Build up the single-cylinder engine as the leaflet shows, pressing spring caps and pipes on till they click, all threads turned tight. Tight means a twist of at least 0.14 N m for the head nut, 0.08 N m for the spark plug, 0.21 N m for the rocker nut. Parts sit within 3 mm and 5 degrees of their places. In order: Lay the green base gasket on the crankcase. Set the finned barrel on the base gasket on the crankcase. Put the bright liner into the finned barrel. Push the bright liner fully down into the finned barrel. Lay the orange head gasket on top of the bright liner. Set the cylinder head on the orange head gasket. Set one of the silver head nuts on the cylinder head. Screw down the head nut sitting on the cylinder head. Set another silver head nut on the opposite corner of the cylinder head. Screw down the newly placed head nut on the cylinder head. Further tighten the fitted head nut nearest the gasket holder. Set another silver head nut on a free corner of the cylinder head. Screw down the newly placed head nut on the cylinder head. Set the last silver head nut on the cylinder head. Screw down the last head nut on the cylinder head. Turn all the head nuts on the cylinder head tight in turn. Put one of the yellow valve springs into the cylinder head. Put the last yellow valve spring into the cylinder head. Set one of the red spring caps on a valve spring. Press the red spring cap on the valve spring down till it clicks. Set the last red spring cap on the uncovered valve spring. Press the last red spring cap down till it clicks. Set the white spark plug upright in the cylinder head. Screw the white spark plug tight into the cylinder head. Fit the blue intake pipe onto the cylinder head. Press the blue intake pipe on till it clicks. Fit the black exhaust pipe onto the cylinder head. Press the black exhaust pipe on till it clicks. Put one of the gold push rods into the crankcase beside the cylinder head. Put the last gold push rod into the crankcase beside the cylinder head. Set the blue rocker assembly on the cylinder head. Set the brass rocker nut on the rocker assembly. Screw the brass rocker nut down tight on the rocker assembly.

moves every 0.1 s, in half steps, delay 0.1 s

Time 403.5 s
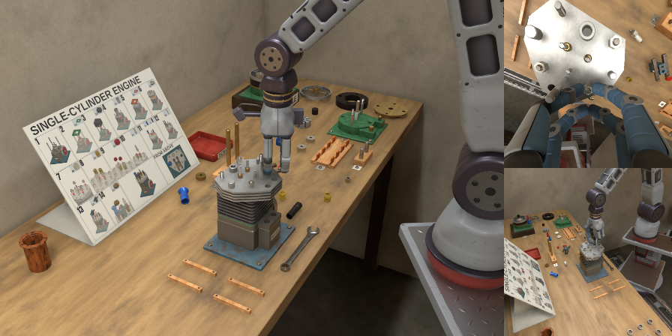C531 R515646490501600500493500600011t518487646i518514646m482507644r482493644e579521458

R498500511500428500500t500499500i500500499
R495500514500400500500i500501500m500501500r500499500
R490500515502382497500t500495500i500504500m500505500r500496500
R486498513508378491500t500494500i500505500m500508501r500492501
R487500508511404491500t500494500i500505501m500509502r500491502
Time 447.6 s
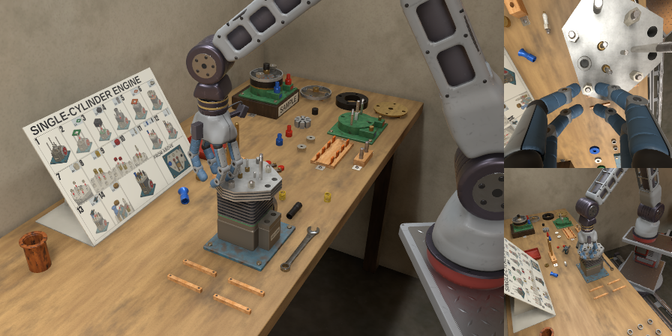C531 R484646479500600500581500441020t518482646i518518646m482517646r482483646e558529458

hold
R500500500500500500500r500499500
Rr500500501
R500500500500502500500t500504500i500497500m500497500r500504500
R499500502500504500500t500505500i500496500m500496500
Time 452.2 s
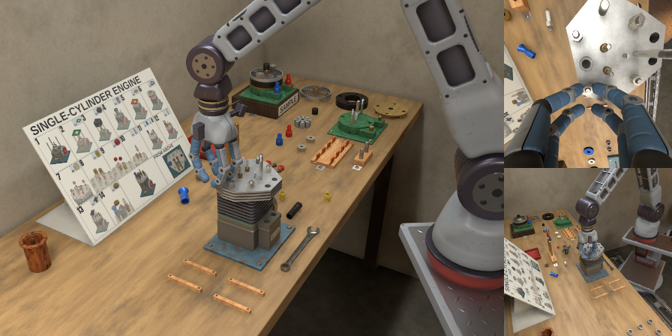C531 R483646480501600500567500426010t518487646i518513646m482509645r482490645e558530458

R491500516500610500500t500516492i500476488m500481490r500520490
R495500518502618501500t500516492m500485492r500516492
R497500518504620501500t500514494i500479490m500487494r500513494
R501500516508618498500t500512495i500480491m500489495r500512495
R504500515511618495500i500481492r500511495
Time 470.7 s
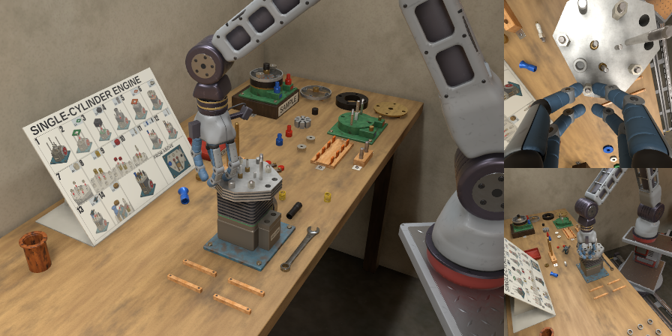C531 R482646482500600500533500406012t518485647i518513646m482506643r482494644e557530458

R497502518503620499500m500482491
R505502518506620499500r500516492
R514502515509618494500m500485492r500515492
R520500514508618491500t504518492i500479490m500484492r500516492
R526500508506620492500t502500500i500504502m500507503r500493503
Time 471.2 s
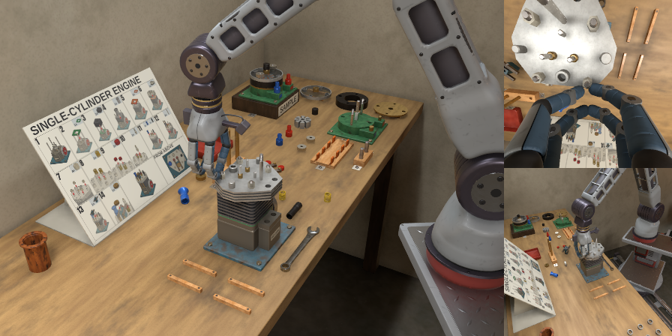C531 R481646487503600506442506419000t515493644i518506643m482505643r482495643e555531459

R530500506502620494500t503494503i500507504
R524502500498586496500t502489505i500508504m500506503
R515506496498538496500t503489505i500505503
Rt504489505i500503501
Rt503496502
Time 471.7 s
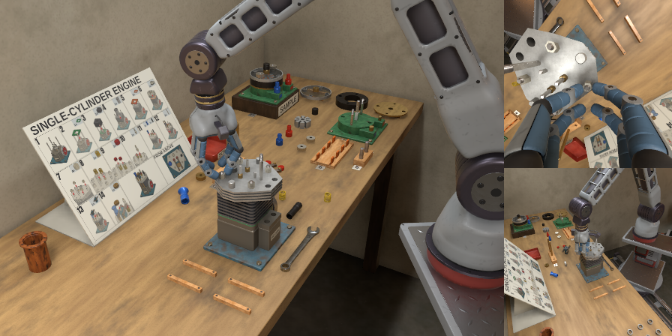C531 R485645487508600503407509465013t519484648i518513647m482512646r482488646e555532461

R500500500500500500500t502500500
Rt500504498i500502501
Ri500501501
hold
Rt499503499
Rt499502499i500501500m500501500r500498501
Rt499498499i500504499m500505500r500495500
Rt499495499i500507499m500507500r500493500
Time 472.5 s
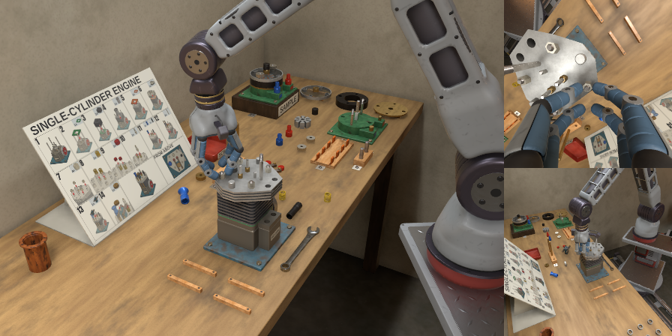C531 R485645488508600503407509465013t518485647i518515647m482513646r482487647e555532461

Rt500494499i500507499r500494500
Rt500497500i500505500
Ri500501500
Ri500499500
Ri500498500
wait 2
R499502497500482500500
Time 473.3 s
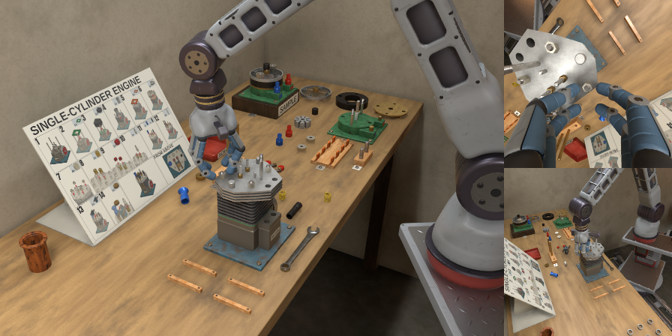C531 R485645488508600503407509465023t518481646i518520646m482519646r482481646e555532461

R497504493501460498500
R492504490501426498500
R489502488500400500500
R492500487492390504500
R495500487485390507500
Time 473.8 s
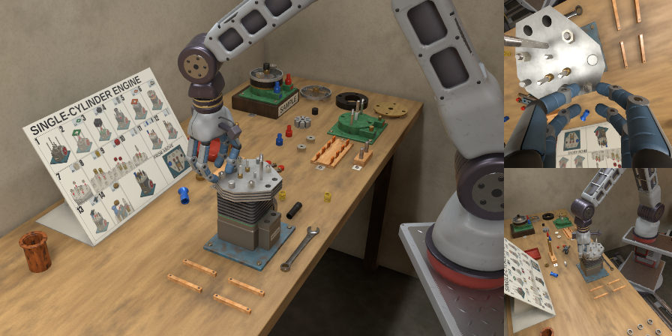C531 R482646485504600506449507414025t518481646i518522647m482519646r482481646e555531459

R499500487488388504500
R503502485494386501500i500493498
R508502488498418499500i500488497
R518502495499462494500i500486497
Ri500486496
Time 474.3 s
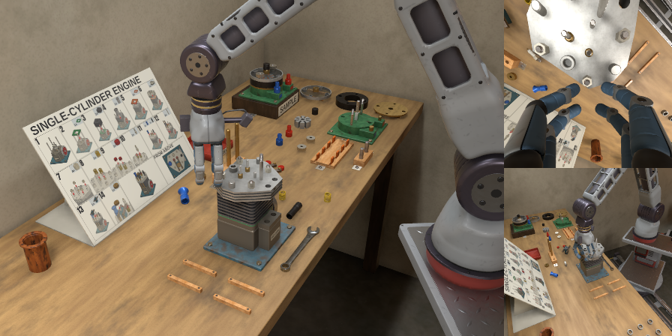C531 R479646481498600500520501402029t518481646i518526648m482519646r482481646e556531458

Ri500485496
Ri500490496m500499500r500501500
Rt500504500i500494498m500496500r500504500
Ri500495498m500495500r500505500
Rt500504500i500495498m500495500
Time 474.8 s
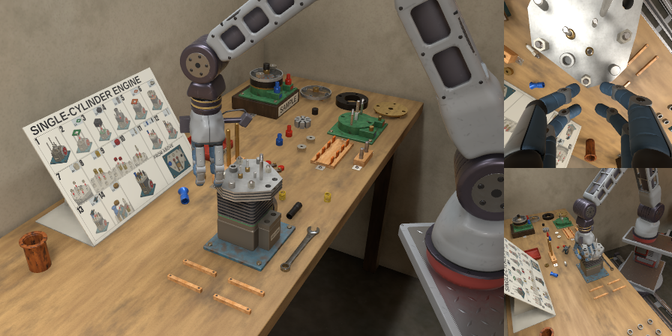C531 R479646481498600500519500402027t518484646i518527648m482516647r482484646e556531459

Rt500504500i500495498m500495500r500505500
Rt500504500i500495498m500495500r500505500
Rt500504500i500496498m500495500r500505500
Rt500504500m500495500r500505500
Rt500504500m500495500r500505500
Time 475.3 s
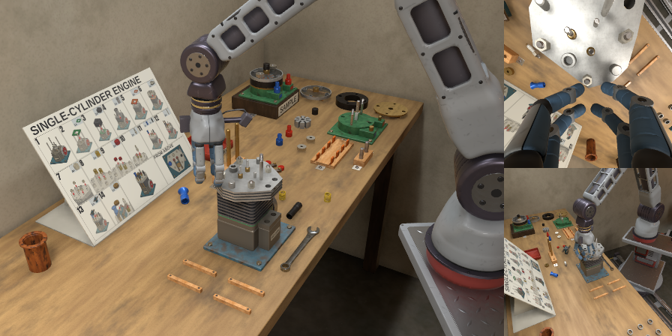C531 R479646481497600500519501402022t518489646i518528648m482509647r482490647e556531459

Rt500504500i500497499m500495500r500505500
Rt500504500m500496500r500504500
Rt500502499i500493498m500496498r500504498
Rt500514493i500473490m500477487r500523487
Rt500528481i500451473m500459467r500541467
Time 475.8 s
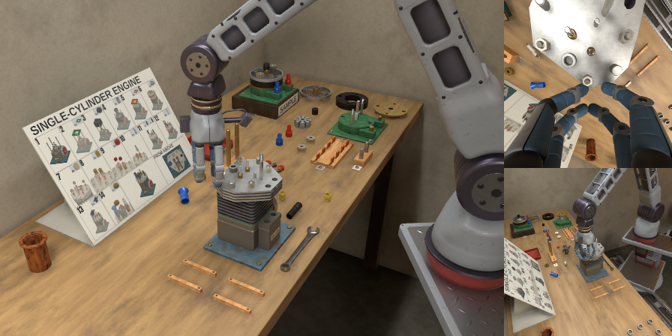C531 R479646481497600500519501402015t518496645i518527648m482506646r482494646e556531459

Rt501537467i500438449m500449443r500551443
Rt501526475m500449444r500551444
R521500515502492494500t500509492i500444451m500450445r500550446
Rt500501502i500445452m500450446
Rt500500503i500445453
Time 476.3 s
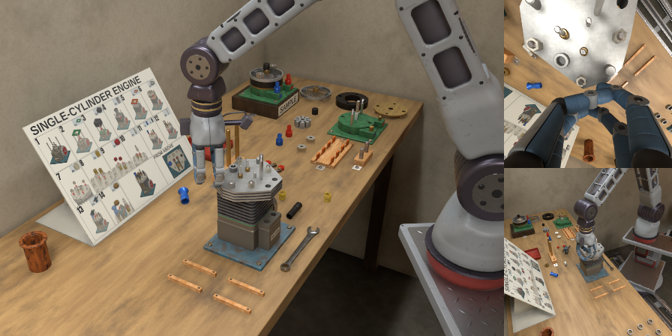C531 R479646479498600499519499402000t518523625i518520646m482504645r482496645e556530458

R521498519503494492500i500445453
R520498521502514494500t500501503i500446455m500451448r500549449
R520498524502538494500t500497505i500450463m500456457r500544458
R519498525503544495500t500493508i500456472m500461466r500539467
R516498523503538495500t500489511i500463479m500468475r500532475
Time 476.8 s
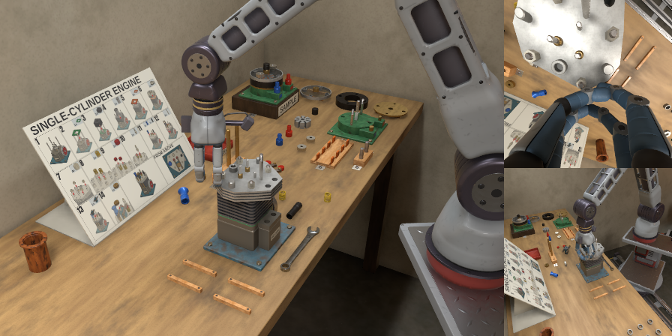C531 R481646481498600499492499400000t519520628i518521647m482504645r482495645e556530459

R512500521503532495500t500486512i500471485m500476483r500524483
R509500518506528495500t500483513i500479491m500484490r500515490
R507500515505516496500t500483511i500488495m500494496r500506496
Rt500495504i500472487m500480487r500519487
R508504510502500497500t500511492i500452468m500463465r500537465
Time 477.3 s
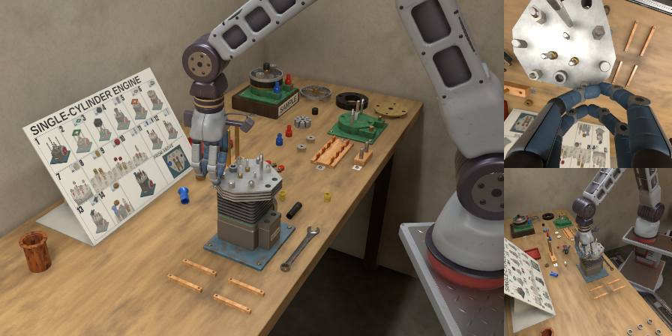C531 R481645484500600501475501403000t518509637i518519646m482505644r482494644e557530459

R505506506t500518488i500450463m500458459r500542459
Rt500518487i500450463m500459460
Rt500514489i500455469m500464467r500537468
Rt500510491i500461475m500468473r500532474
R502496501t500503496i500467482m500476482r500525482
R502486501t500486504i500485494m500498497r500502497
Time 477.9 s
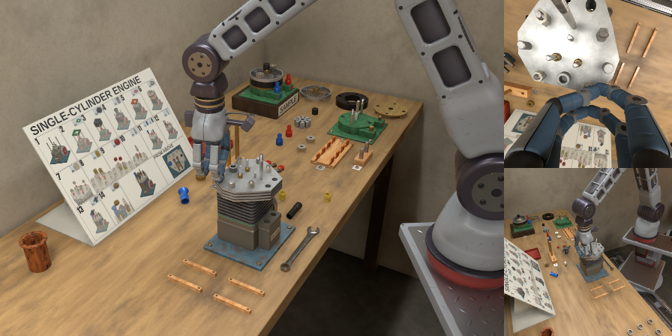C531 R482646484501600502475502403000t518511637i518517645m482505642r482496642e556531459

R502478501499500502500t500471508i500503501m500519504r500481504
R502478501496500502500t500470508i500509503m500522505r500477505
R502486501
Rt500491502i500507502m500510502r500490502
Rt500498501i500502500m500501501r500499501
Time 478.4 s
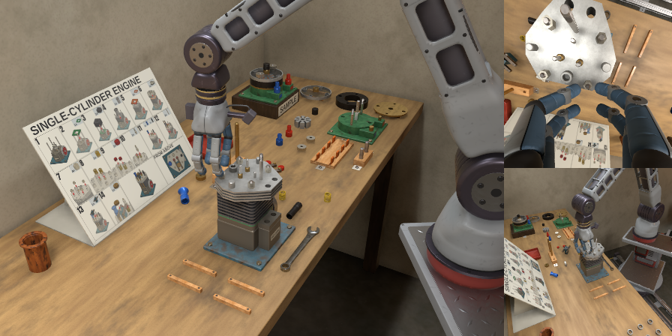C531 R482642484500600500476500403027t518479645i518521648m482525646r482475646e559529459

Rt500501501i500500499m500498500r500502500
Ri500499499m500497500r500503500
Rm500497500r500503500
Ri500499500
Rt500501500m500498500r500502500
Rm500498500r500502500
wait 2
R499502497500484500500m500499500r500501500
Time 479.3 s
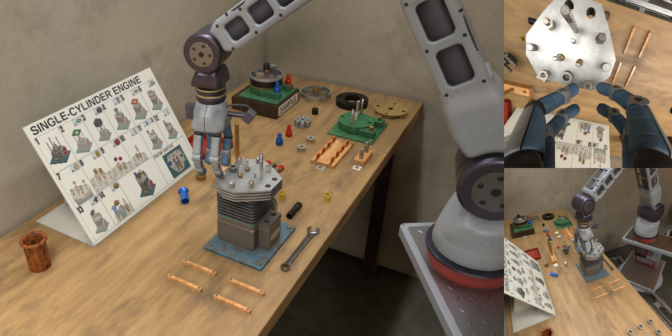C531 R482642484500600500475500403025t518480646i518521647m482521647r482479646e559529459

R499504494500464500500
R498508492500444500500t500500501i500499500m500499500r500501500
R500510490500434500500
R500514493500450500500
R501518496500476500500
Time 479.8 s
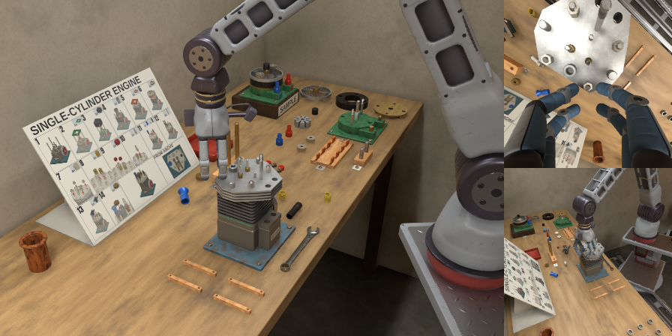C531 R482644482500600500520500402024t518480647i518520647m482520647r482480646e558530459

R501516498500492500500
hold
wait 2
Rt500504500i500497500m500497500r500502500
Rt500506500i500494500m500495500r500504500
Rm500495500r500504500
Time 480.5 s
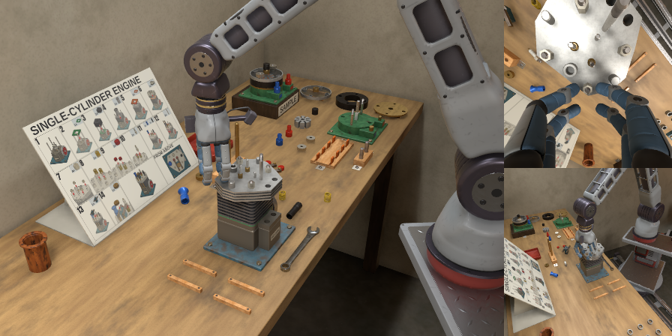C531 R482646482500600500522500402017t518484647i518517647m482517647r482482646e557530459

Rt500506500i500494500m500495500r500504500
Rt500506500i500494500m500495500r500504500
Rt500506500i500495500m500495500r500504500
Rt500500499i500499499m500495500r500504500
Rm500495500r500504500
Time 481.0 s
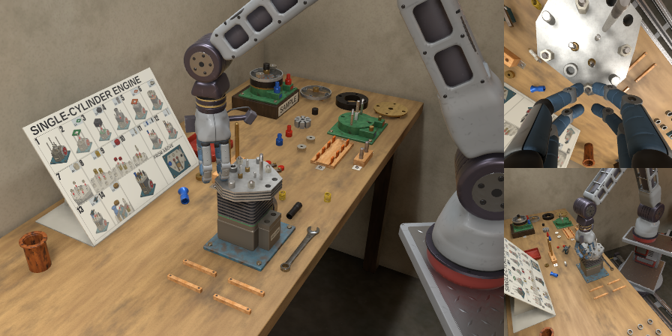C531 R482645482500600500522500402010t518488648i518513648m482511647r482487646e557530459

Rm500495500r500504500
Rm500495500r500504501
Rm500496500r500505500
Ri500500501r500505500
Rt500505498i500493497m500492496r500508496
Rt500523488i500468482m500468478r500531479
